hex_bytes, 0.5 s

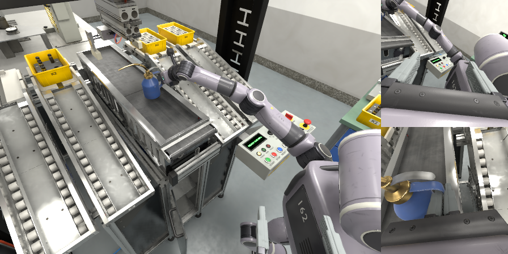R -129 478 808, -57 53 63, 73 -2 68, 7. L 192 358 126, 24 13 96, 96 -17 -22, 94. Camera 1568, 2 70 71, 100 -2 0

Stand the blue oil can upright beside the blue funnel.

8F57F464F8037FA7FAFFF800800800800800800000
